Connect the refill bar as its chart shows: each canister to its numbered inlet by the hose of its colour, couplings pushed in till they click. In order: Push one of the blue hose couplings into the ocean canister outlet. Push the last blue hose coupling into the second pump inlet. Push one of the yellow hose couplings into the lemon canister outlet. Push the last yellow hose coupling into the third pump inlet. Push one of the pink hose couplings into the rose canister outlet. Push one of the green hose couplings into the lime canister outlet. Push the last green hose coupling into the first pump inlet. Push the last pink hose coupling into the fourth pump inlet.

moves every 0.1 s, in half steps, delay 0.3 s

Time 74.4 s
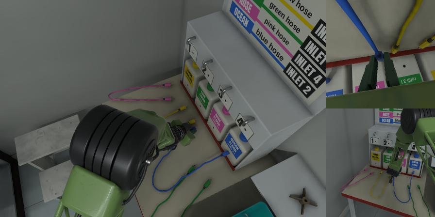C561 R529749357556571543439499580018e473600282

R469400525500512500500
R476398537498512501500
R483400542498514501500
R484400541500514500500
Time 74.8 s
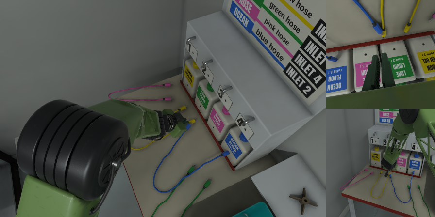C561 R521728359559571538447499585000e461586276

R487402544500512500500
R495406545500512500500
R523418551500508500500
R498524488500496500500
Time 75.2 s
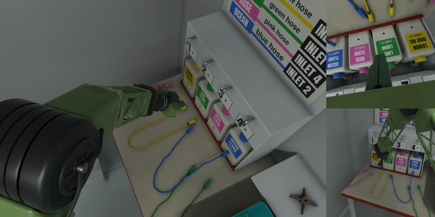C561 R517706368562572532455499589000e453578271

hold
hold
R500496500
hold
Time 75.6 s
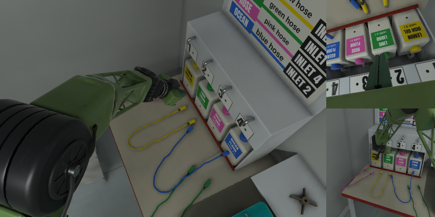C561 R517705369562572531456499590000e453577271

R499510496500500500532
R497528484500496500500
R496550473500490500500
R495568463500486500500
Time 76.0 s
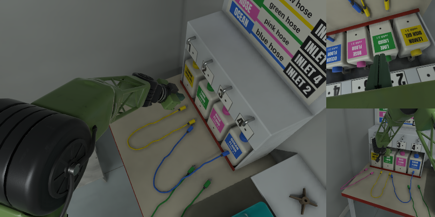C561 R517705369562572532456499590004e453577271

R492578455500484500500
R492582452500484500500
R492582452498484501500
R492582452498484501500
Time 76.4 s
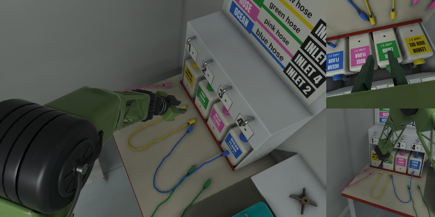C561 R516718361559572537447499585032e456580272

R492582452500484500500
R494570461500486500500
R494552471500490500500
R496528483500494500500
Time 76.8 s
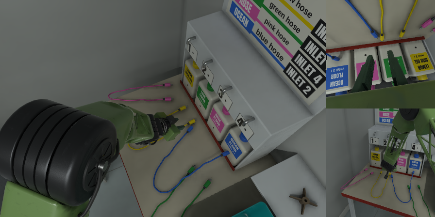C561 R514736351554572544438500578032e462586276

R499512496
hold
R500500500
hold
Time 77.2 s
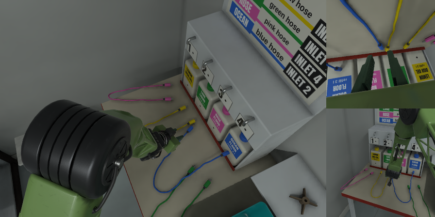C561 R513744347552572547434500575032e465590278

R514508511500498500500
R533520525500494500500
R545532533500492500500
R549534538500492500500
R544534539500492500500
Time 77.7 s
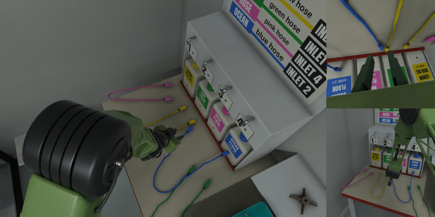C561 R515745349551572547433500574032e467593279

R541534534502492499500
R529534526
R517536517500498500500
R508526509
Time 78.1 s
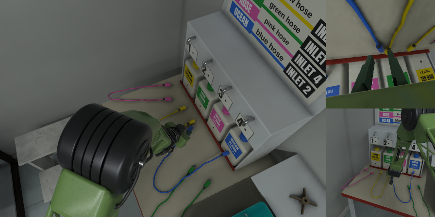C561 R525752356548572550429500570032e475602282

R503514500
hold
hold
R500500500500500500468
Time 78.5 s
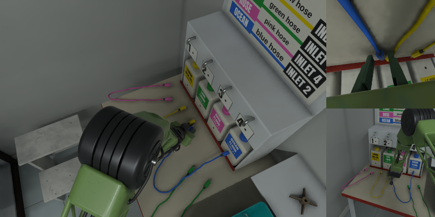C561 R529759360548572551427500569032e478608284

hold
hold
R500502500
hold
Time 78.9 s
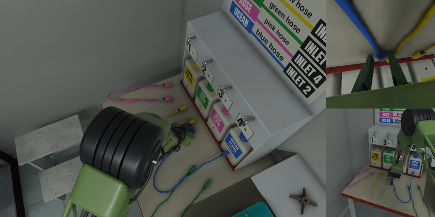C561 R529759360548572551427500569024e478608284

hold
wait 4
R495476497
R486448493500502500500
R471426490500508500500
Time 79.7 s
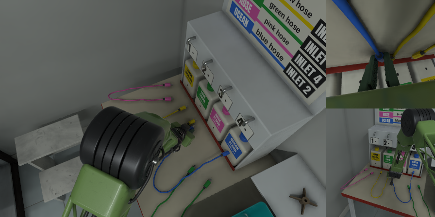C561 R529759360548572551427500569016e478608284

R461420493500514500500
R459410500500520500500
R464404506498520501500
R474408519498520501500
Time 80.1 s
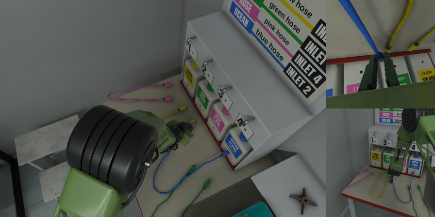C561 R524747358550572549430500571016e470596280

R486412527500518500500
R491414533500518500500
R494414533500518500500
R495412535500518500500
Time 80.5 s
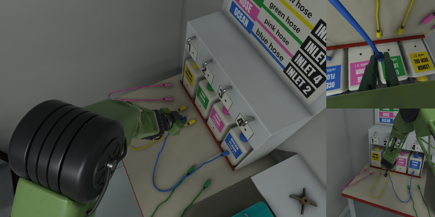C561 R518727361556572541441499581016e459584275

R499408537500520500500
R510408541500518500500
R532420546500512500500
R551440546500506500500
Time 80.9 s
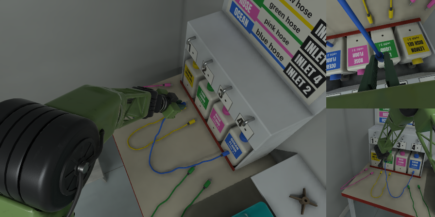C561 R517708368561572533453499588016e453578271

R553462539
R541478528
R523488512
hold
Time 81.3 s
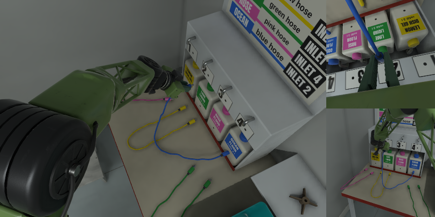C561 R524693378563572528460499592016e455579272

R498500501
hold
hold
hold
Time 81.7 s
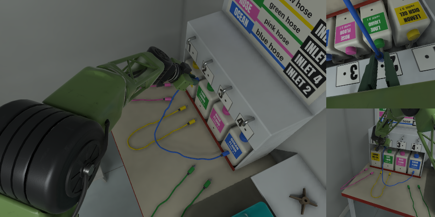C561 R528690380563572529460499591016e456580272

hold
hold
hold
R512492498
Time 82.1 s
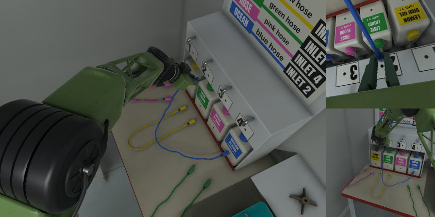C561 R528691380563572529460499591016e456580272

R522486498
R522486498
R514492499
R510494500
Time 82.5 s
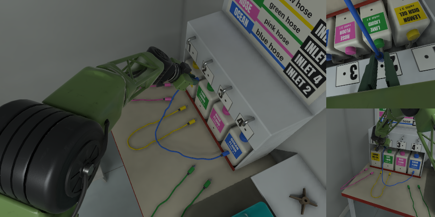C561 R530689380563572528460499591016e458579271

R508496501
R507498502
hold
hold
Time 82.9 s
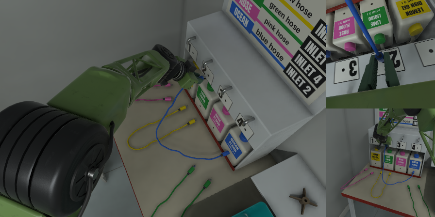C561 R533688380563572529460499591016e459579271

hold
R501500502
R505500503
R509500505
R512500505
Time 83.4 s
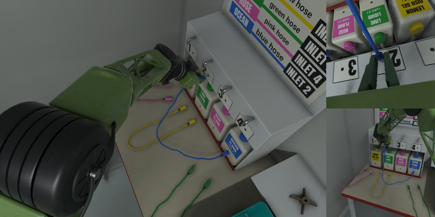C561 R533687380563572529460499591016e459580271

R511500504
R511500504
R512500505
R514500507
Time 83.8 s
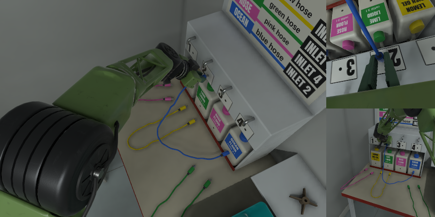C561 R535687381563572529460499591016e460581272

R514500507
R516500507
R513500507
hold
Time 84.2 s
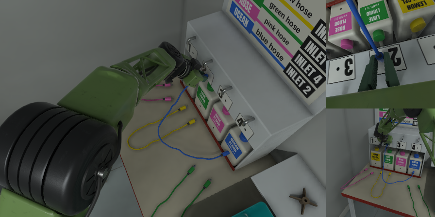C561 R537687382563572528460499592016e461582272

R509500505500500497500
hold
hold
R504500502
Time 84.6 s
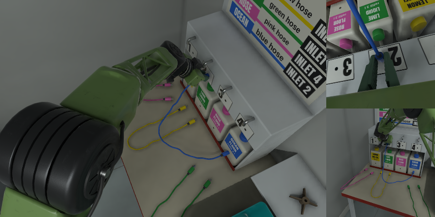C561 R538687382563573528460500592016e462582272

R500500500502500499514
R500500500502500499513
R500500500
hold
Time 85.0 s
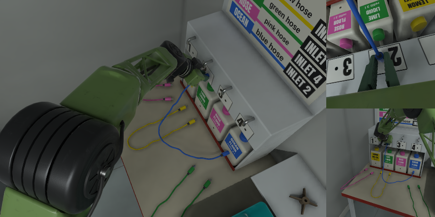C561 R538687382563572528460500591017e462582272

R494496499
R481482492
R461468488500500500503
R438468491
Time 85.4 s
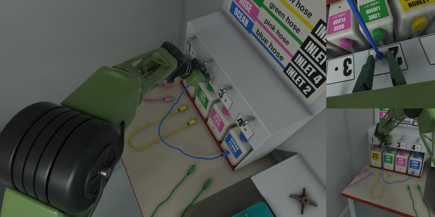C561 R538688382564572528460500592029e461582272

R420486501498498501500
R404502512
R396516512498498501500
R406546515498496501500
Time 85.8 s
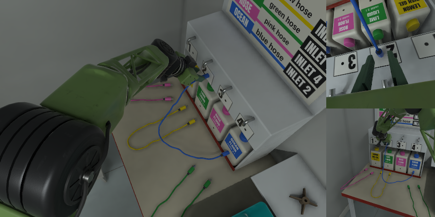C561 R528682381563572529459499591032e454576269

R426576511500496503500
R455600508
R473610504498498501500
R486614501498496501500
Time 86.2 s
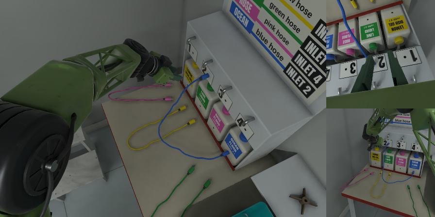C561 R507689383562572530457500590032e444577274

R491614502
R504612502500496503500
R521610504
R545600502
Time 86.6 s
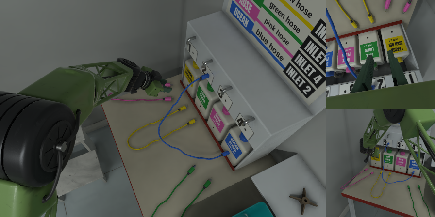C561 R501713384561573531455500589032e444589283

R559586503
R555564501
R543546499
R521522501
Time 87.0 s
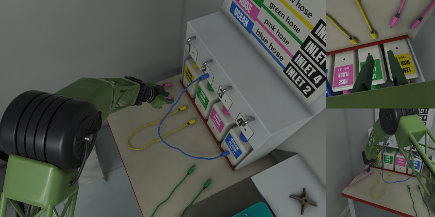C561 R508735385560574531454500589032e452604291

hold
R500498500
hold
hold
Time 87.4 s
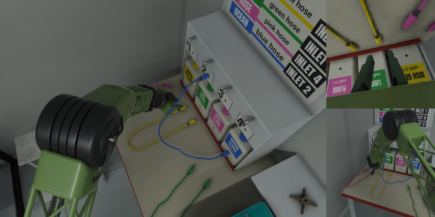C561 R515744385559574531454500589032e456609293

hold
R509520505500500497500
R518542509502498496500
R522554511502498496500
